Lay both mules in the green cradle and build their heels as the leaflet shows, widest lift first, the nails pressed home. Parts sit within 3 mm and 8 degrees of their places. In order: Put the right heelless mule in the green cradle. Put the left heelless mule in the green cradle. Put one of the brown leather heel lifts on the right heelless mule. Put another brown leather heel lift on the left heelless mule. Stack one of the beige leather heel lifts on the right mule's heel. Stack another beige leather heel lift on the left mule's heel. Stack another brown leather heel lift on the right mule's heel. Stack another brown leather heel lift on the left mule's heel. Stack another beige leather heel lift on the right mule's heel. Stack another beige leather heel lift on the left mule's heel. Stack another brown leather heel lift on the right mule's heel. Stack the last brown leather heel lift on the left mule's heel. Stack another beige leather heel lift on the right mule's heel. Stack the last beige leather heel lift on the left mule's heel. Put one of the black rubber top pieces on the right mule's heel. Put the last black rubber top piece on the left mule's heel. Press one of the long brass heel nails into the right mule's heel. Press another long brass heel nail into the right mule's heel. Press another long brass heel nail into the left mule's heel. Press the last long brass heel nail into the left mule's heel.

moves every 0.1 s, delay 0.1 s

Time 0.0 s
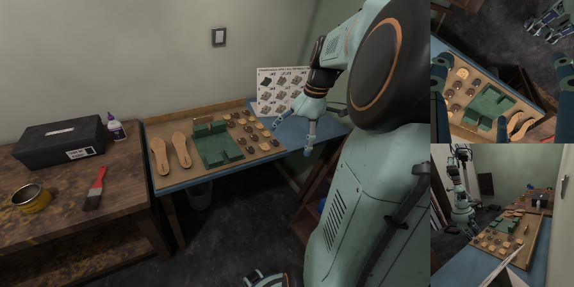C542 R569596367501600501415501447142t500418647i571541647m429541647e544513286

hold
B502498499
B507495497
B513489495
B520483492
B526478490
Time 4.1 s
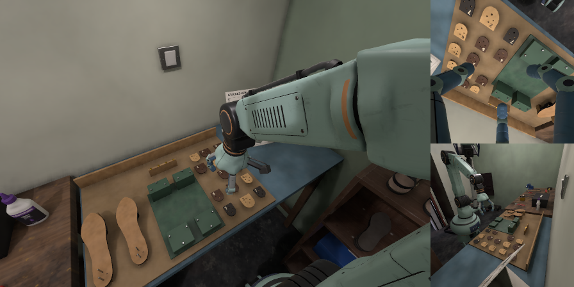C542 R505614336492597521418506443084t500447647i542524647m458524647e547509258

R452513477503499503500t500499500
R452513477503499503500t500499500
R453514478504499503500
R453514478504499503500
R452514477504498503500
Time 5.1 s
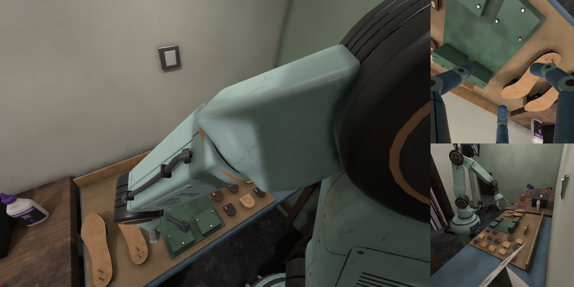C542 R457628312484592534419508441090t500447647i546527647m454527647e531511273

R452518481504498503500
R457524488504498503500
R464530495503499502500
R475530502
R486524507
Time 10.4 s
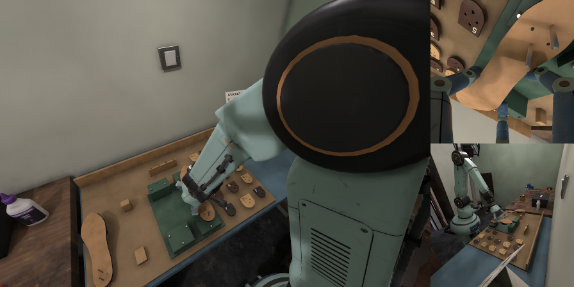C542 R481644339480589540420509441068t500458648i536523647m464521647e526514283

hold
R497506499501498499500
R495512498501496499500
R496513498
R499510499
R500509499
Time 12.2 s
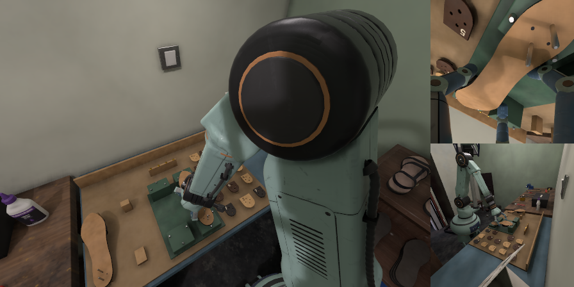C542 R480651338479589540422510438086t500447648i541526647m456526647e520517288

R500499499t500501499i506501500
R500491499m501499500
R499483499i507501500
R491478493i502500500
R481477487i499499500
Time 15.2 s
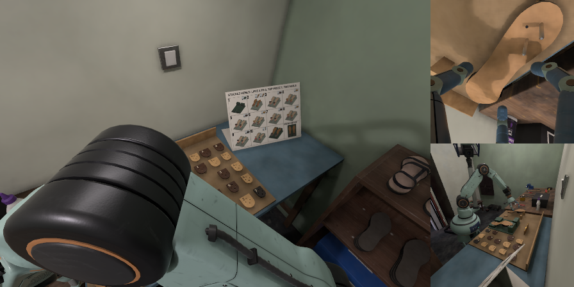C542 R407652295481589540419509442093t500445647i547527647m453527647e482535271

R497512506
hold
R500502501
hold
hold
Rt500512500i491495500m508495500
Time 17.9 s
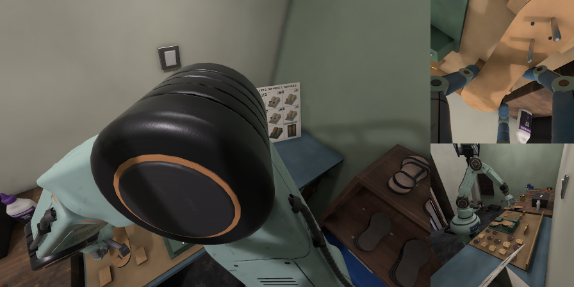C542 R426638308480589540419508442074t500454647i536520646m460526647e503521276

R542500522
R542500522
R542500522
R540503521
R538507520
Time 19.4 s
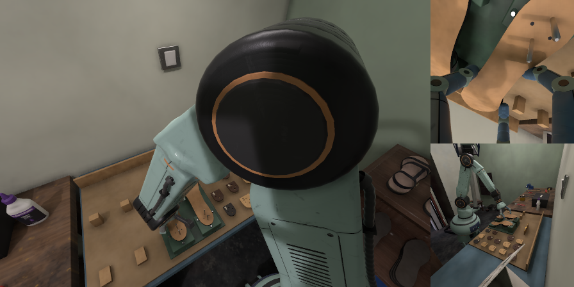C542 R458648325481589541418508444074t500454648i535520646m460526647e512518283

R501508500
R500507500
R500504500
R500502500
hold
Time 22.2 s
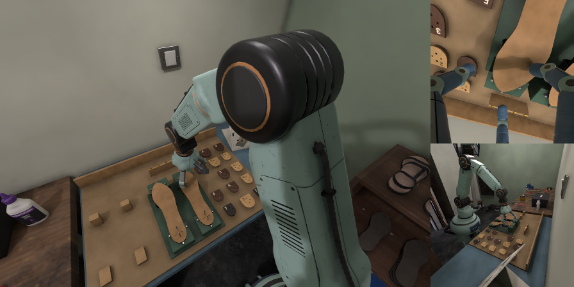C542 R476640367495599513406500466087t500449646i545526646m456526646e517526304

R519504545490508497500
R514518534493506498500
R508531520497504499500
R504531509
R502524502500500500500
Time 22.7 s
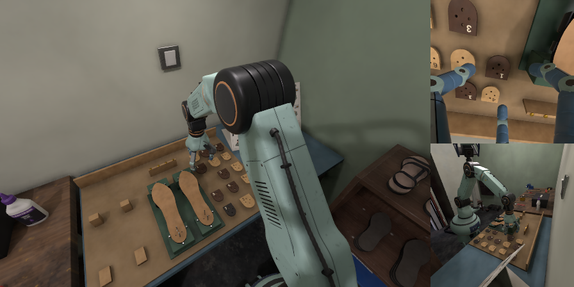C542 R483649384500600500403500477087t500449646i545526646m456526646e514539320

R500514500
hold
hold
hold
R501509500500501500500t500512500i490495500m510494500
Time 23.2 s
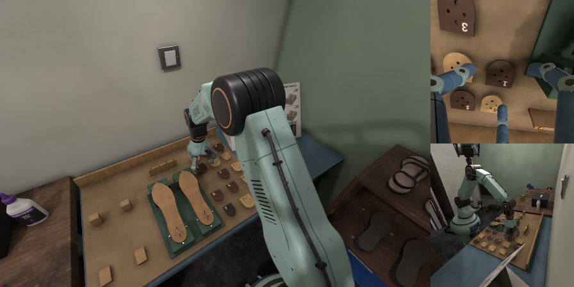C542 R483654385500600500403500477086t500449646i544525646m456526646e514540322

R501518501500502500500i490495500
R501519501t500502500i497498500m503498500
R500514501t500505499i491495499m508495499
R500509500t500503500i497499500m503498500
R500503500t500506499i494497499m505497499
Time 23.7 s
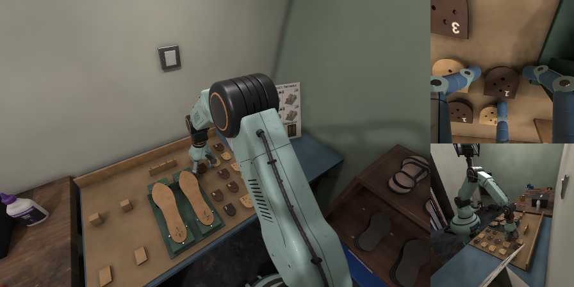C542 R484662385500600500402500478062t500460646i533519646m466520646e512544325

Rt500501500i501501500m500500501
hold
Rt500504501i497498501m503498501
Rt500504501m504497500
Rt500504500m505497499
Rt500505500i495497500m505497500
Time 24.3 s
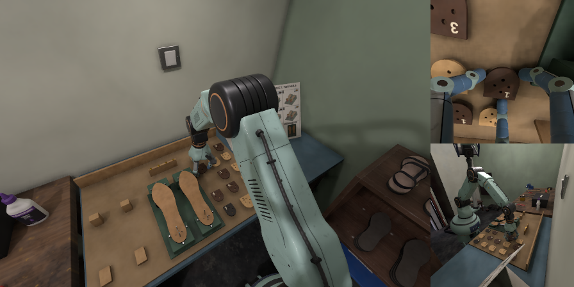C542 R484662385500600500402500478054t500465647i530517647m470517647e513544325

Rt500504499i496498499m504498499
Rt500508498i491495497m509495497
Rt500511496i486491494m514492494
Rm514492495
hold
Rm512493496
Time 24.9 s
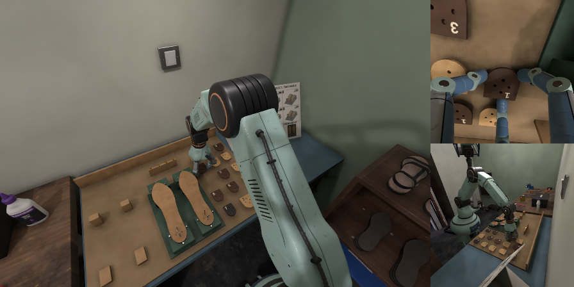C542 R484662385500600500402500478049t500467646i529516646m473516646e513544325

R500499500i486492495
R500492500
R500482500
R500469500
R500459498
R502458487
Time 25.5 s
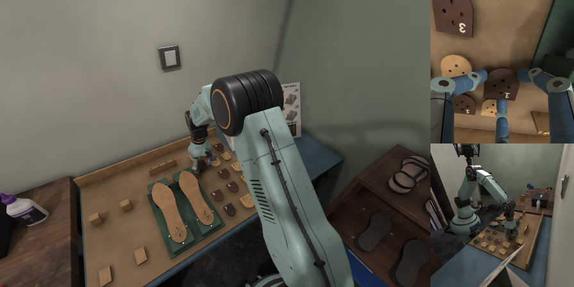C542 R484652385500600500402500479049t500467646i528517646m472515646e515538320

R503464474
R504478460
R505493450
R506499445
R506500445
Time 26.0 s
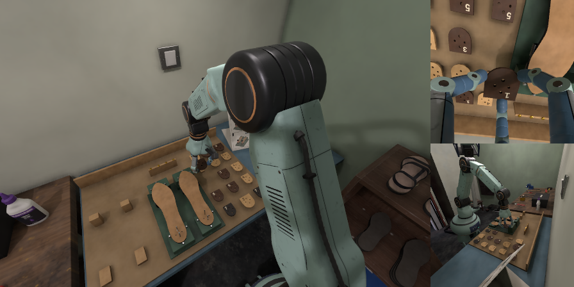C542 R486639366499600501402500479049t500467646i528517646m472515646e520524303

R506500446
R506500446
R506500447i487491495m513494496
R506500449
R505500460
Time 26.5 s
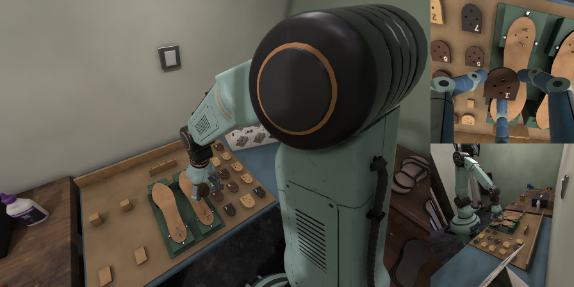C542 R490639336499600501402500478049t500467646i529516646m473516646e527515285

R503500471
R501500485
hold
hold
hold
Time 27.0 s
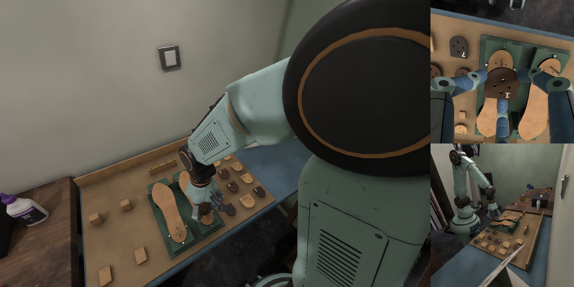C542 R491639326500600500402500478049t500467646i529516646m473516646e530513281

R500500500
hold
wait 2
R503505497
R506511495500501500500
R506512495
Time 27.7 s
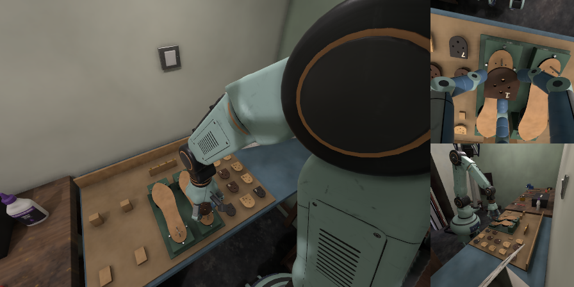C542 R491640325499600500402499478049t500467646i529516646m473516646e530513281

R505511496
R502508498
R500505500
R499503501
R499504501
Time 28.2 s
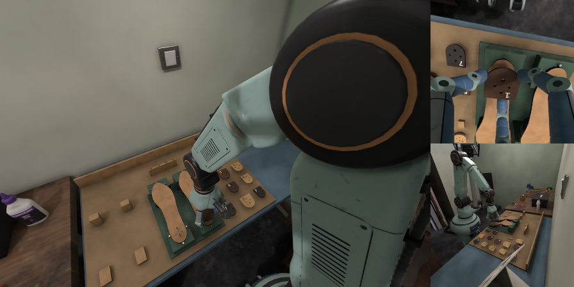C542 R493645324500600500402499479049t500467646i529516646m473516646e528514284

R500508501
R500512500
R500514500
R500512500
R501507500
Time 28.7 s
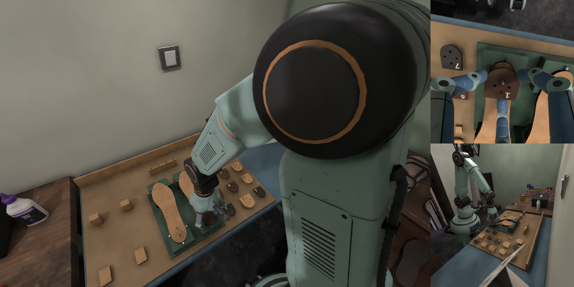C542 R493651324500600500402500479049t500467646i529516646m473516646e524516288

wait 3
Rt500505499i493496498m506497498
Rt500501500i499500500m501500500
Rt500498500i502501500m498501500
Rt500496500i503502500m496502500
Rt500493500i505503500m494503500
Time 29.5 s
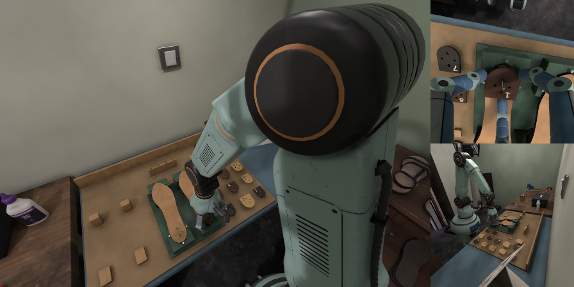C542 R493652324499600500402499479054t500465646i531518647m471517646e524516288

Rm494503500
Rt500497500
hold
R500495500
R500487500
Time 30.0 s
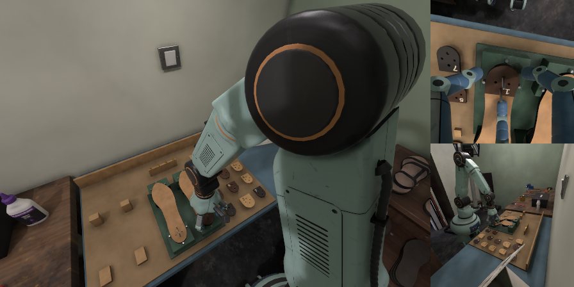C542 R493651324500600500402499479064t500460646i535520647m465520646e525516288

R499480508
R498478520500499499500
R497482534500498499500
R497491545500497500500
R497497551500497500500
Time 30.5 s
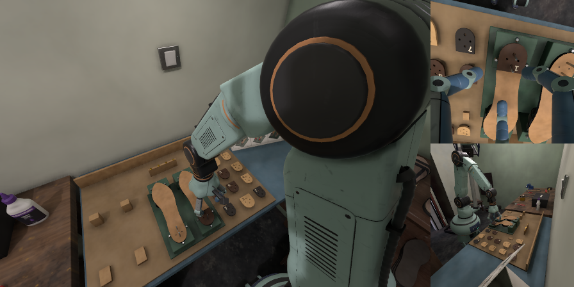C542 R492642338500600500403500477065t500460646i535520647m465520646e526516289

R497499551500498500500
R496498551501498500500
R496498551501497500500
R497498551501497500500
R497499552501497500500
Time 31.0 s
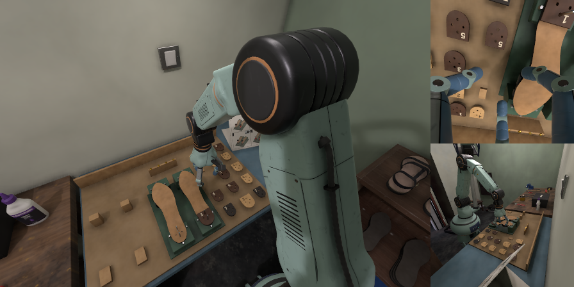C542 R490641365500600499404500472065t500460646i535520647m465520646e521525305

R496501552501497500500
R496504551501497500500
R497509550501497500500
R497514548501498501500
R497519546501498501500
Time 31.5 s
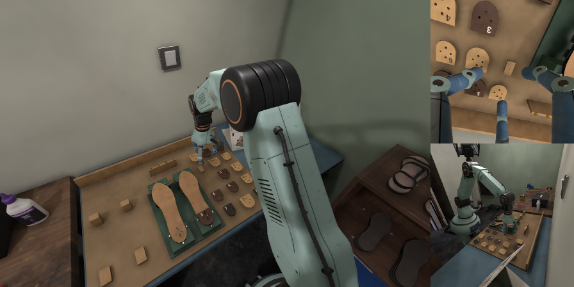C542 R488644393500600499406500467065t500460646i535520647m465520646e517540323

R497523543501498500500
R497523536501498500500
R497518528501498500500
R499510517
R500505507
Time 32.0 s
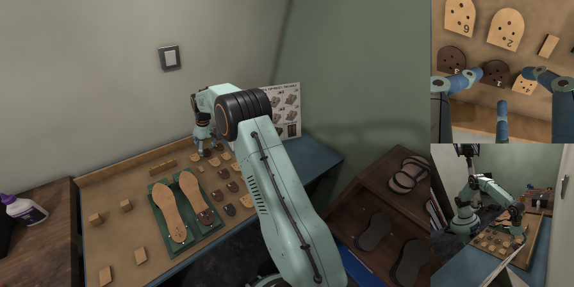C542 R487654410500600499407500464065t500460646i535520647m465520646e515557335

hold
hold
hold
hold
R502509501500499500500
R504518502500498500500
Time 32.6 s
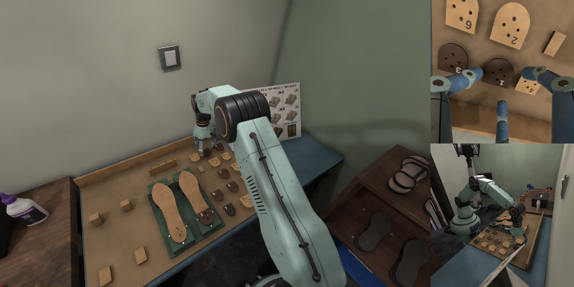C542 R487654410500600500407500463065t500460646i535520647m465520646e514558336

R503519502
R501515501
R500509500
hold
hold
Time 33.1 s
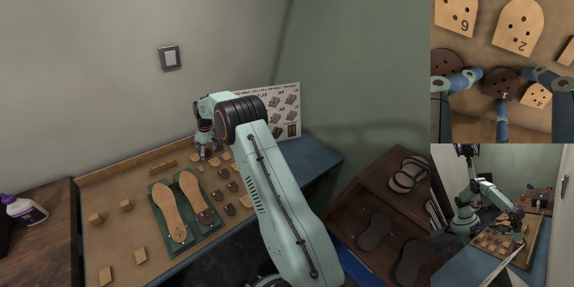C542 R488662411500600500407500462065t500460646i535520647m465520646e514562337

hold
Rt500505500i496498500m508495500
hold
Ri496498500m504498500
Rt500505500i496497500m503498500
Ri496497500
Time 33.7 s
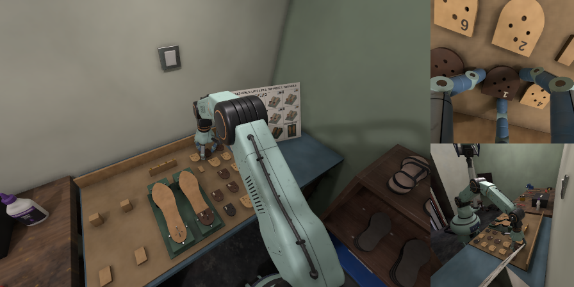C542 R488662411500600500407500462053t500466647i531518647m471516646e514561337

Rt500501500i499499500m501500500
Rt500503499i494496498m505497499
Rt500508497i489493496m511494496
Rt500511497i485492495m514492495
Ri486492495
Rt500510497m512494496
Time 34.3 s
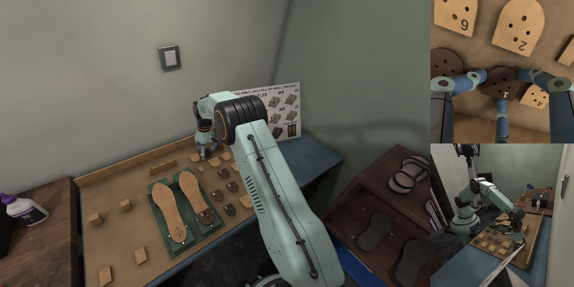C542 R488662411500600500407500462049t500467646i530517646m473515646e514561337

hold
R500497497
R498492492
R496483484
R495476476
R494469469
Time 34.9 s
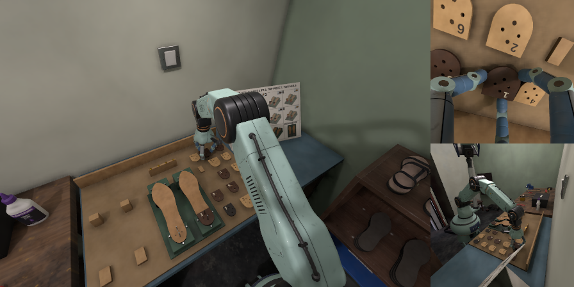C542 R487657406500600500408500462049t500467646i530517646m473515646e514553332

R493467465
R492469461
R491474456
R490481453
R490489451
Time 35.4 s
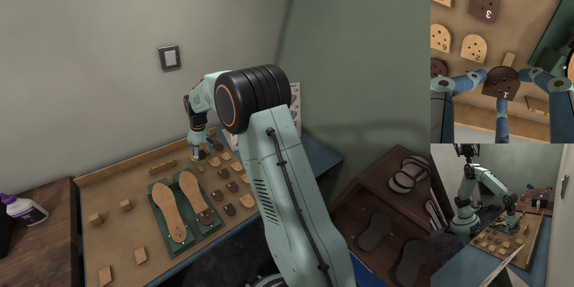C542 R483642385500600501407500462049t500467646i530517646m473515646e516534315

R490495450
R489498449
R489499448
R489500448
R489500448
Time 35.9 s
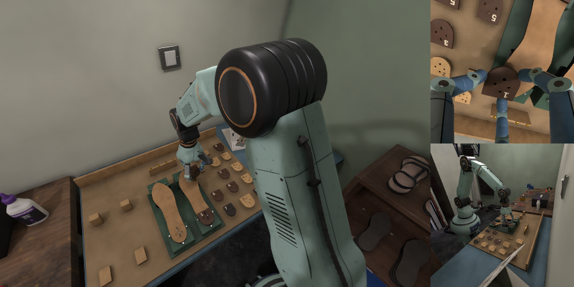C542 R477639357500600501407500462049t500467646i530517646m473515646e517523299

R489500449
R489500449i487491495m512495496
R490500450
R490500450
R490500451
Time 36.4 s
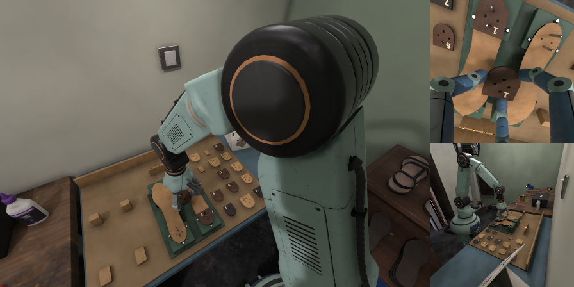C542 R472640329500600501408500462049t500467646i530517646m474515646e520517287

R490500457
R493500468
R496499480
R498500492
hold
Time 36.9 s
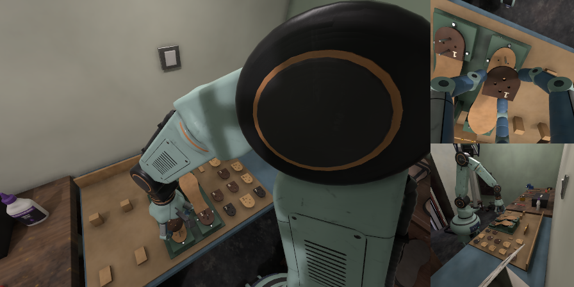C542 R468639312500600501408500462049t500467646i530517646m474515646e521515281

hold
hold
hold
hold
hold
R504505498500502500500
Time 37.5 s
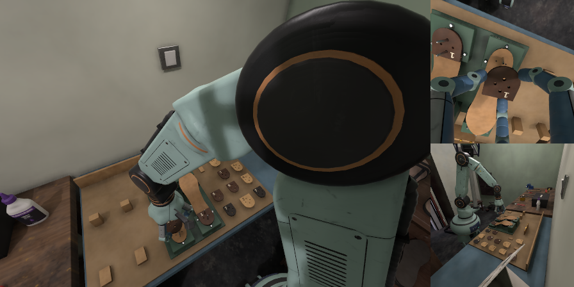C542 R468640312500600500408500462049t500467646i530517646m474515646e521515281

R507511496500504500500
R507513496500504500500
R506511497
R503508498500501500500
R500505500
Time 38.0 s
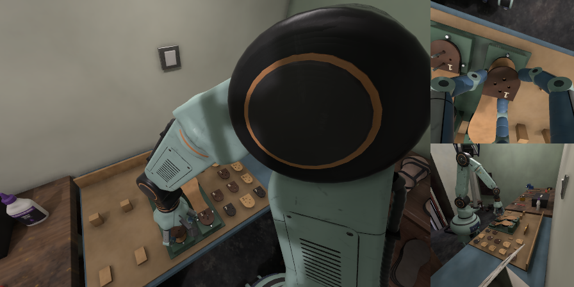C542 R471645310500600500406500467049t500467646i530517646m474515646e519516282

R499503501
R499504501
R499508500
R500512500
R500513500
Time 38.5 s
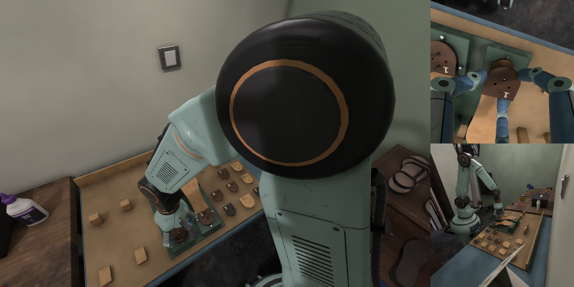C542 R470649310500600500406500467049t500467646i530517646m474515646e516517284

R500512500
R500507500
Ri486492495m511494496
hold
hold
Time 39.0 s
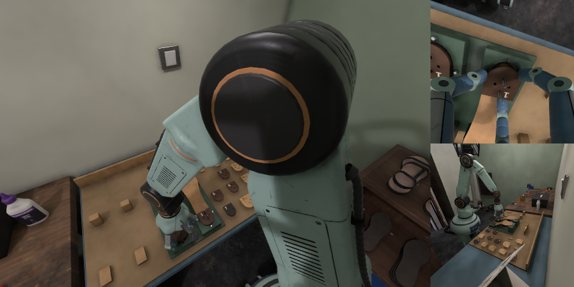C542 R470652310500600500406500467049t500467646i530517646m473515646e514519286

Rt500505499i493496498m506497498
Rt500501500i500499500m501500500
Rt500498500i502501500m498501500
Rt500496500i503502500m497502500
Rt500494500i505503500m493504500
Rt500495500
Ri502501500
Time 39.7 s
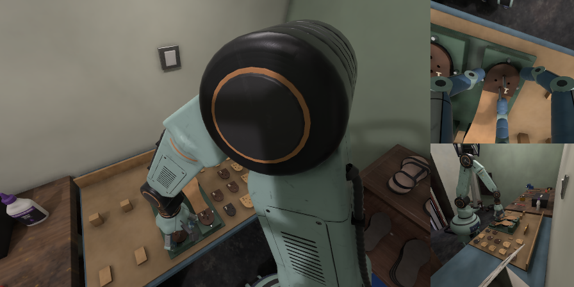C542 R470652310500600500406500467062t500461646i535520646m468519646e514519286

hold
R501495500
R501486500
R509479504500501500500
R522478512500503500500
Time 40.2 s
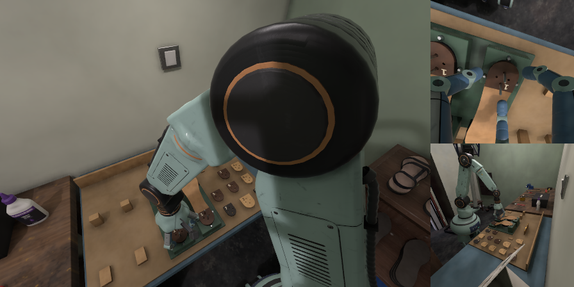C542 R472647311500600500406500467064t500460646i536520646m466520646e519516283

R535482519500505500500
R544490523500506500500
R547496525500507499500
R549497526500507499500
R549498525500507499500
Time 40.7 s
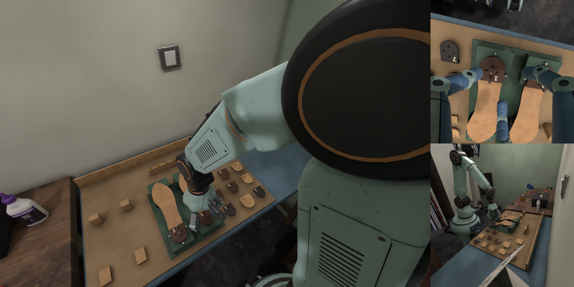C542 R492641322499600500403499477064t500460646i536520646m466520646e529513281

R550501525500507499500
R548507525501507499500
R548513526501507499500
R544518524500506499500
R542523523500506498500
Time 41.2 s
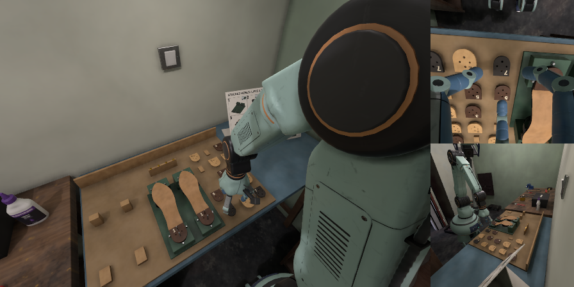C542 R520646337498600499400498491064t500460646i536520646m466520646e534514287

R536524519501505498500
R528520514501504499500
R518513509
hold
hold
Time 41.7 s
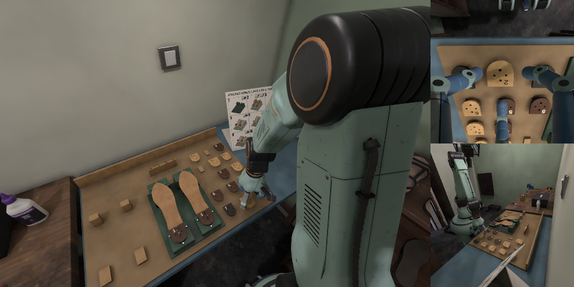C542 R533654344499600500400499496064t500460646i536520646m466520646e536518298

hold
hold
R501509501i499500500
R502518501500499500500t500504499i495497499m505497499
R502520501t500500501i499500500m500500501
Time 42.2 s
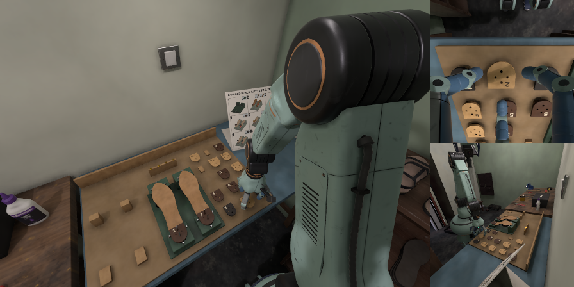C542 R533658344500600500400500496063t500460646i534520646m466519646e535520302

R501515500t500504499i495497499m505497499
R500508499t500499501i501501501m498501501
hold
hold
hold
Rt500506500i495497500m504498500
